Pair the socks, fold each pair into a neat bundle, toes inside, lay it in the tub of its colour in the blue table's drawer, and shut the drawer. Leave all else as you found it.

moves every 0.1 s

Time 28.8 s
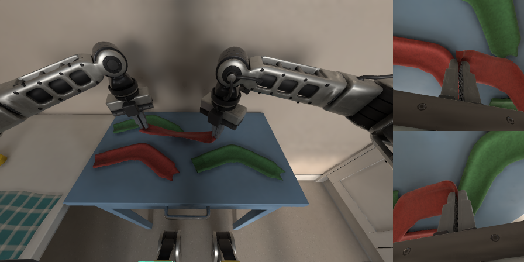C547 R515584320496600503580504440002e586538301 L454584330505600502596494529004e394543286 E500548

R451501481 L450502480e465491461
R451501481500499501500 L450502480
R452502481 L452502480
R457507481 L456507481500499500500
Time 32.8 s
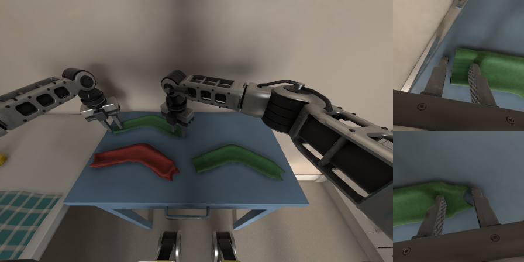C547 R484604342496600502585505448027e549544306 L417604348505600502593495537030e389546279 E500548

R495501503500500500490 L504502502500500500481
R494501504500500500490 L504502502
R494501504500500500491 L504502502500500500495
R493501504500500500492 L505502502500500500495
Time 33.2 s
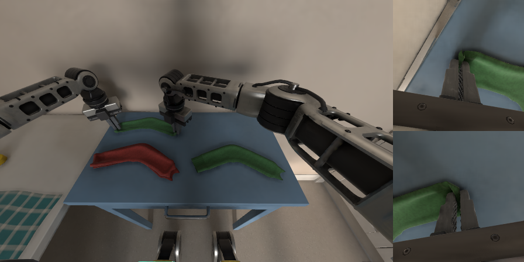C547 R482604343495600503585505448007e546544305 L418604349505600502593495537003e390547280 E500548

R494501504500500500495 L505502502
R496500502
R498498501 L501499500
R499488501 L501489500
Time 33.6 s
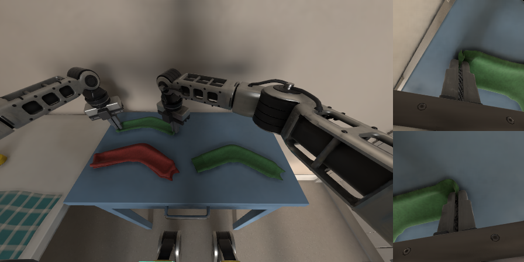C547 R480604344495600503585505448002e544544305 L420604349505600502593495537003e390547281 E500548

R500478500 L500478500
R500472499 L500472500e498487502
R500474500 L500474500
R501484501 L500483500
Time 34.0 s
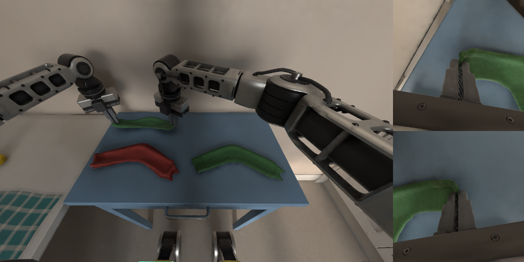C547 R480593344495600503585505448002e545538306 L420593349505600503593495537003e390543281 E500548

hold
R500500500
hold
R501499499 L501499500
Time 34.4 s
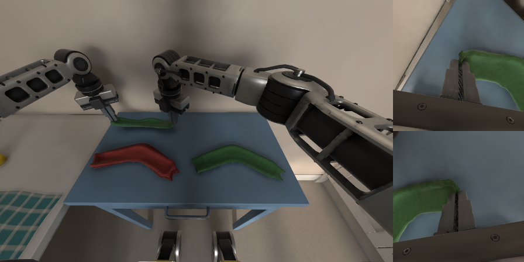C547 R480592344495600503585505448002e545538306 L420592349505600502593495537003e390542281 E500548

R505495497 L505495498
R511489495 L512489494
R522482490 L522482489
R532479485 L531479486
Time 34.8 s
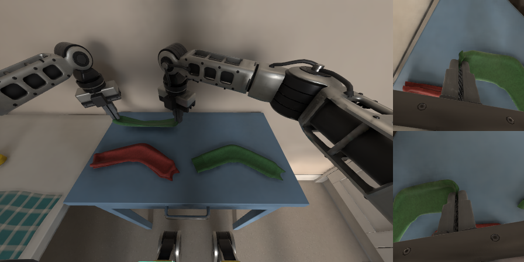C547 R487586341495600503585506448002e552536307 L427586346505600503593495537003e390541281 E500548

R541484482 L540484483
R546491480 L545492481
R549497479 L548497480
R550501479 L549500479e514502514
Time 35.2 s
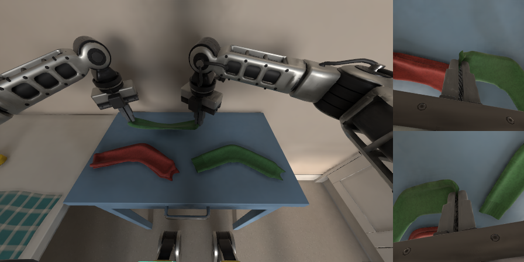C547 R507583332495600503585506448002e573535305 L446583337504600503593495537003e393542285 E500548

R551502479 L550502480e517502516
R551502479 L550502480499501499500e520504517
R551502478 L549501480e525505519
R551502478 L549501480e526503519
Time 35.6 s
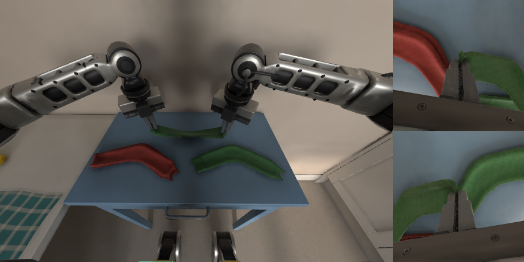C547 R528583323495600503585506448002e595536297 L468584329505600502593495537003e402543292 E500548

R551502479499501499500 L550501480e529504519
R551502479 L550501479
R551502479 L549502479
R550503479 L548503480
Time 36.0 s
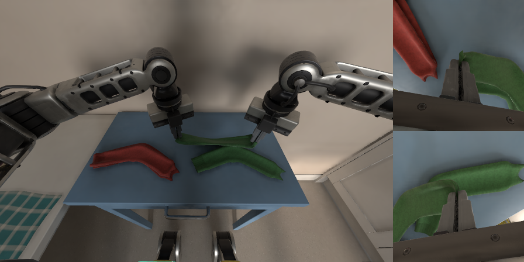C547 R550584314495600503585505447002e614536281 L489584320505600502593495537003e416545300 E500548

R545507479500500500500 L544506480
R538513479 L537512480
R527521480 L526521481
R516528482 L516528482
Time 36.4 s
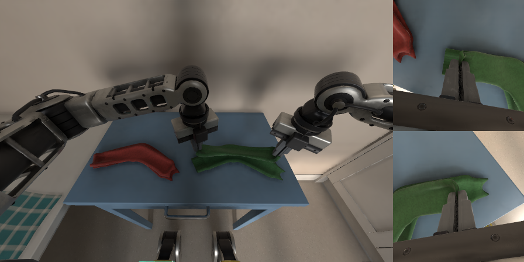C547 R565591305495600503585506447002e625536263 L503591311505600502593495537003e429549304 E500548

R508528485 L508528485
R504524489 L504524488
R501517493 L502517493
R500509496500500500515 L500510496500501500510
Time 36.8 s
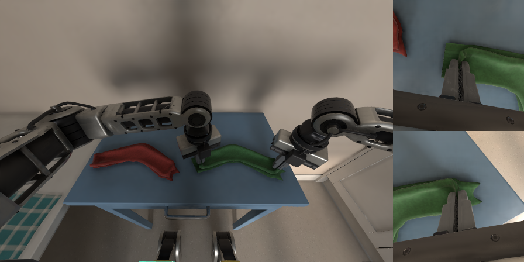C547 R566600301495600503585505447002e627538258 L505600307505600502593494537003e431555303 E500548

R503504496 L497504497
R506501495500500500527 L494501497500500500513
R507499495 L494499498
R507498496 L494498498
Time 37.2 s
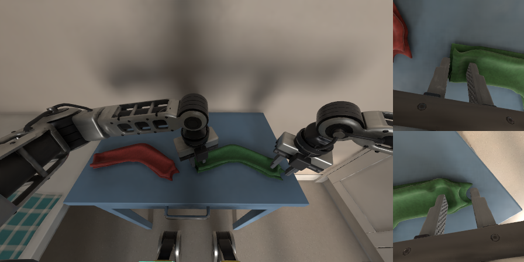C547 R569600299495600503585505447034e628537255 L503600306505600502593494536026e429555302 E500548

R505493497 L496492498e496492502
R503487498500500500507 L497486499500501500506e498490503
R502482499 L496482499500504501500
R501481500 L493482498500508502500
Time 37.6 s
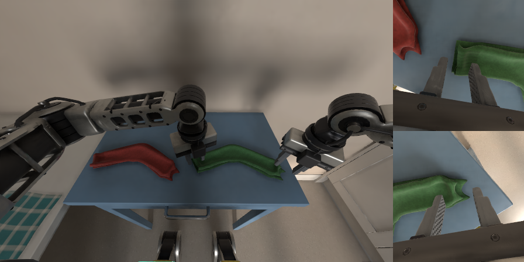C547 R570594298495600503585506447041e629535252 L501594305504600502594495532032e427552303 E500548

R500488500 L490488497500513502500
R499495500500500501500 L488496496500516503504
L488500495500518503500
R499500501501500501500 L488500495501518503500
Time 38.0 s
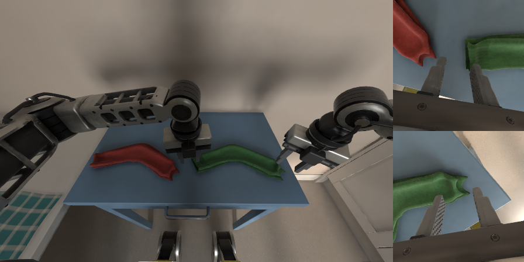C547 R569592298494600503585507447041e629534252 L496592303501600502600499509036e425549303 E500548

R499501501 L488500496501518503500
L488500496500518503505
R499501500500501501500 L488500496500518503500
R498500500501501501506 L488501495500518503500
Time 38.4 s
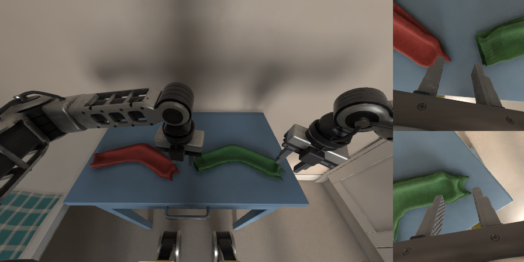C547 R569592298493600504584508447043e629534251 L491592301497600503598503482041e421548302 E500548

R499500501501500501500 L488501495500518503500
R499500501 L488500496500518503506
R499500500500500501500 L488500497501518503500
R498500500 L488500496501518503500
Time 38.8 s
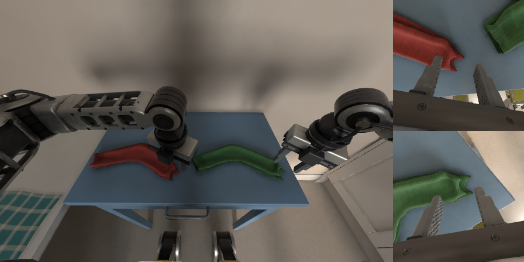C547 R569592299492600505584509447047e629534251 L486592300494600504591507459047e418546301 E500548

R499502500501500501500 L489502496500516503500
R499504501 L491504497500513503500
R500505500 L494505498500508502500
R500505500 L497504499500504501500
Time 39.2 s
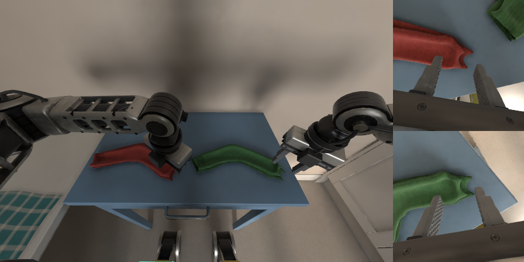C547 R568594299491599506584511447047e629535251 L482594298491599506580511442047e415546300 E500548

R500503500 L499503500
hold
hold
hold
R500508499500500500506 L501508498
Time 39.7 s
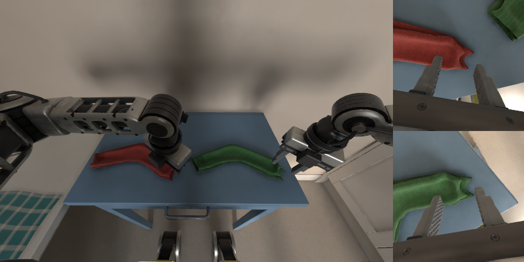C547 R568594299491599506584510447047e629535251 L482594298491599506580511441047e415546300 E500548

R501516499 L501516497500500500505
R501519499 L501519498e499507498
R501517499 L500517498e499505498
R500513499 L500513499
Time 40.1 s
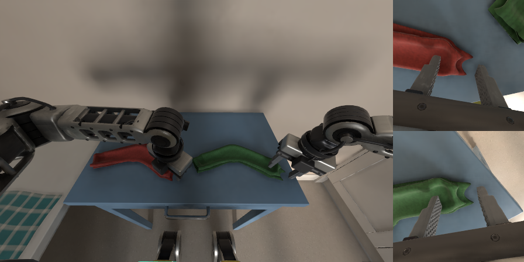C547 R569602298491599506584510447053e629536251 L482602297491599506580511441052e415549299 E500548

R499509500500500500482 L500509500500500499483
R497504502 L497505502
R493502504500500500481 L493503505500500500473
R490501506 L491501507
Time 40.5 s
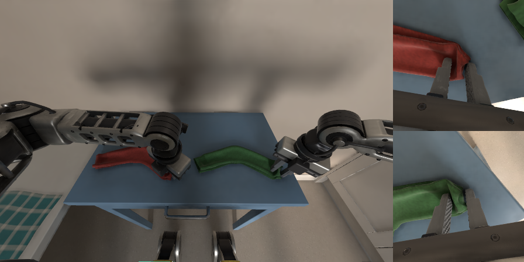C547 R567604299491599506584511447017e628538253 L481604298492600506580510441017e413550298 E500548

R491500506500500500491 L492501506500500501492
R492500506500500500491 L492501506500500500492
R493501505500500500495 L492501505500500500495
R495501503 L494501504
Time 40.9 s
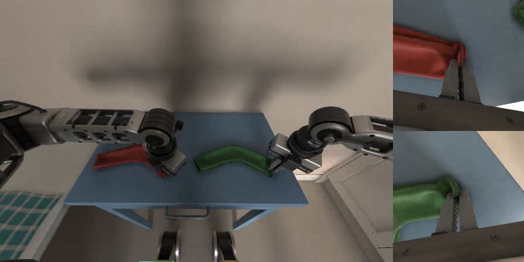C547 R564604301491599506584511447004e627539257 L478604301492599506580510441004e410549297 E500548

hold
hold
hold
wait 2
R499495501498499498500 L498495502499499498500
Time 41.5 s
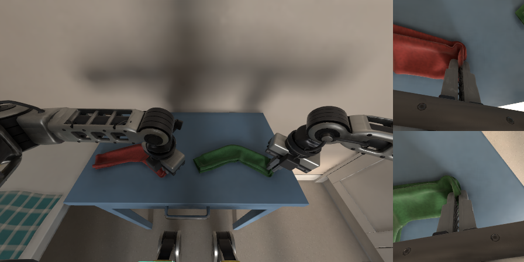C547 R563604302491599506584511447004e627540258 L478604301492599506580510441004e410549296 E500548

R496488503497498495500 L495488503497498496500
R490479506495498492500 L490479507494497492500
R485474509494497489500e479496543 L486474511493497490500
R479477513493496488500 L480477515493496489500
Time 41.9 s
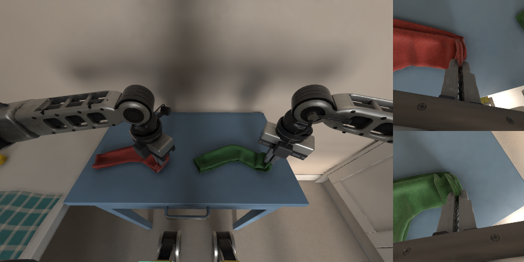C547 R558594305504600498587495450004e621539269 L473594305504600498583495444004e402545292 E500548

R475484515493496487500 L475484518492496488500
R471493515493496487500 L471493519492496488500
R470500515493495487500e454492545 L470501518492496488500
R473509514493495487500e453484539 L473509516492496487500
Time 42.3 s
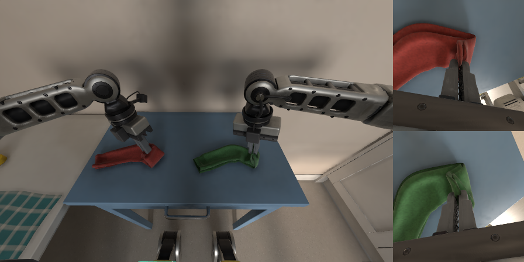C547 R546592311524596488587473458004e603538291 L461592312523596486583474451004e389543281 E500548

R477513512494496486500e451484533 L478514514493495486500
R484513508496497489500e462489522 L485514510495496489500
R492510504497497493514e476493512 L492510505496497493514
R499504501498498497509e489494505 L498504501498499496509
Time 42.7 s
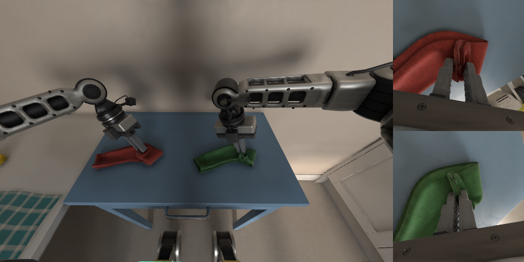C547 R541597314538591483583458464016e587532301 L455597316537591481580458458018e385545274 E500548

R502498500500499499522e498494501 L501498499499500499508
R502494499e502491500 L503495498500500500500
R502494499e502489499 L503493499e500498501
R500492500501500503500e503488498 L499491501502500503500e500495502
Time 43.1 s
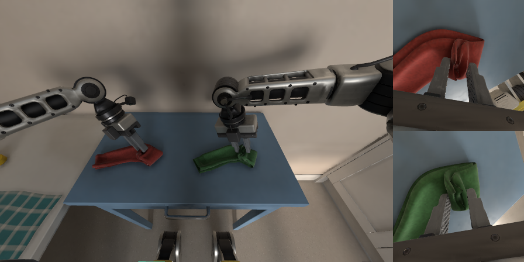C547 R541595314538591484584458464026e587529301 L456595316537591481580458458026e385545274 E500548

R496488501502500506512e506488497 L495489502503499506512e499492502
R490483502503499509500e507488496 L491484502504498509500
R484481502504496511500 L485481502505496511500
R479485500503491510500 L479485501504492510500
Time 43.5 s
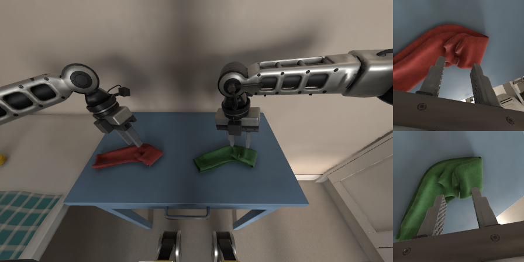C547 R537589315528595489589470465038e590524300 L452589316527595487586470458038e384540274 E500548

R475493495502487508500 L475493498502487507500
R472499493501484506500 L472500495501483505500
R471502492500482504500 L470503494500482504500
R471504492500481504500 L470503493500482504500
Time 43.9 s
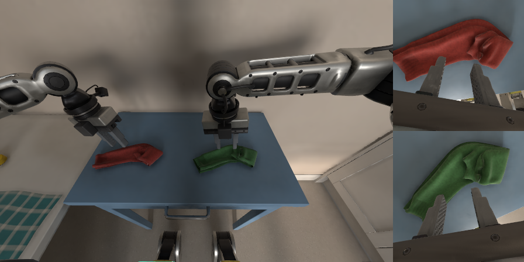C547 R526587312520598496597479486038e585524302 L440587315520598494595479479038e379538266 E500548

R470504491500481504500 L470503493500481504500
R471503491500481504500 L470503493500481504500
R470503492500482504500 L470504493500482504500
R471504492500482504500 L470504494500482504500
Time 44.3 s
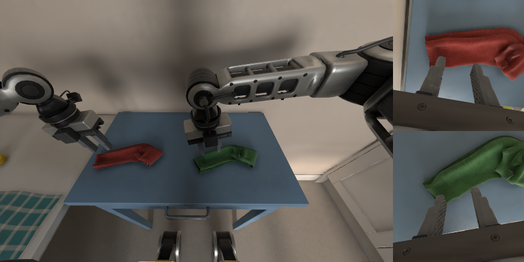C547 R511589308514599501598486517038e576525305 L425589311515599500598485510038e375535255 E500548

R472505492500483504500 L471504494500482504500
R477508493500486503500 L477508494500486503500
R484511495500489502500 L483511496500490502500
R492511497 L491511498500494501500
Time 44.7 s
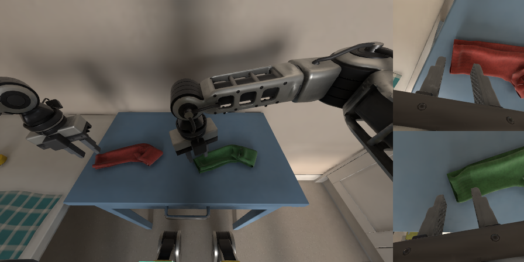C547 R503593305510599504593489536038e569528306 L416593310511599503595489529038e373533247 E500548

R497509499500498501500 L497509499
R499505500 L499505500
hold
L500500500
hold
R501501500 L501501500
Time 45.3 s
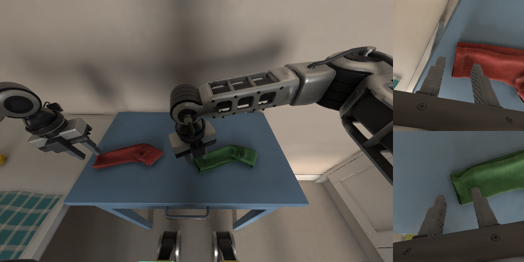C547 R502594305510599504593490536038e568529307 L416594309510599503595489529038e373533247 E500548

R502507500 L504508499
R503515499 L507515498
R503518498 L507518498
R502518498 L506517499
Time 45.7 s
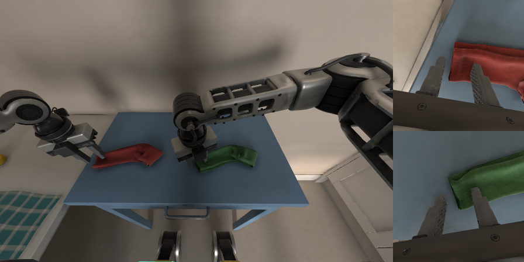C547 R503600305510599504593490536038e569532306 L418600309510599503595489529038e373534248 E500548

R501514499 L503514499
R501510500500500500486 L501509500500500500486
R502504501 L502504501
R504501502500500500474 L505502501500500500475
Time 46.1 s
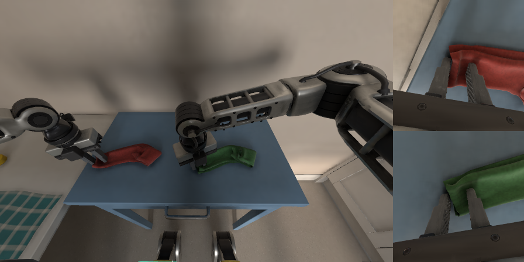C547 R504604305510599504593490536024e569534306 L419604309510599503595489529024e373536249 E500548

R506501503 L506501501
R506501503500500500494 L506501502500500500494
R507501503500500500494 L506501502500500500494
R507501502 L506501502
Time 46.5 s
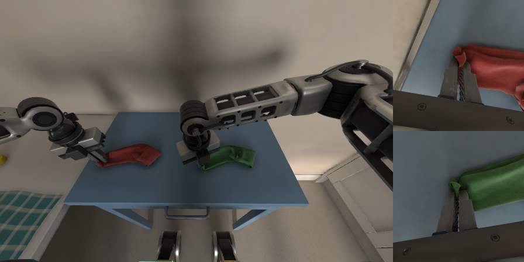C547 R506604306509599504593490536004e571534306 L422603310510599503595489529006e374537251 E500548

hold
R502501501
L501502500500500500490
hold
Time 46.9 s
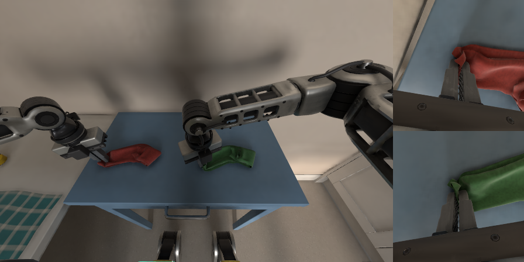C547 R507603306509599504593490536004e572534306 L423603310510599503595489530004e374537252 E500548

hold
L500501500
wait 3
R502495501499502501500 L502496500500502501500
R504488501499504503500 L504489501499504503500
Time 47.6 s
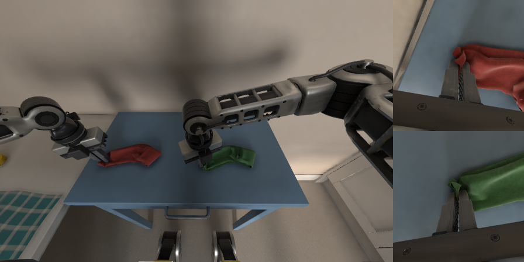C547 R507603306509600503593491535004e573533306 L423603310510599503595490529004e374537252 E500548

R508478502499506505500 L507479502498506506500
R511471503498507507500 L511471503498507508500
R516470505497508508500 L516471504498509508500e508498526
R522473507497509508500 L520474505498509508500
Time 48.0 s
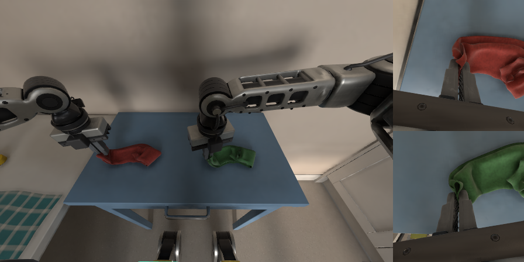C547 R511593307501600501596499527004e584529302 L427594311501600501598498520004e376537260 E500548

R526478508498510508500 L524479506499509509500
R529482508499509508500 L528483507499509509500
R531488508499509508500 L530488507499509509500
R533493508499509508500e539500471 L532493506499509508500
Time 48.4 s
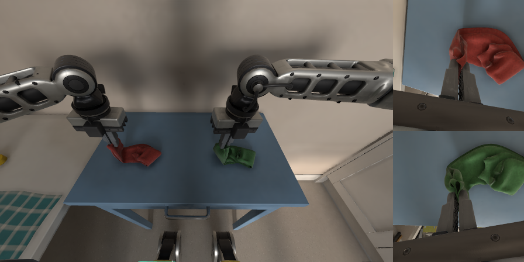C547 R523584311489599499598511514004e601528293 L437585313489599499599511507004e385538276 E500548

R534498505499509508500 L533498502500510508500e527493535
R535502501499510509500 L533502499501510509500e530486534
R534508499500510509500 L531507498501510509500e533483532
R532513500500511509500 L529512498501511509500e534482529
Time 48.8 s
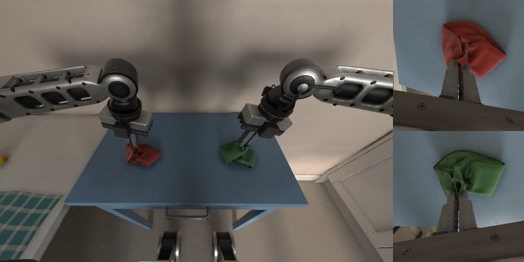C547 R539585312474597501596526497004e617530277 L453585314474597503596526491004e398533291 E500548

R526519499500511510500 L525517498501511510500e535484526
R521521499501511510500 L520519498502511510500e535488522
R515518500501509508500 L513517499502509508500e527492515
R508512500501506506509 L507511499501506505514e518493509
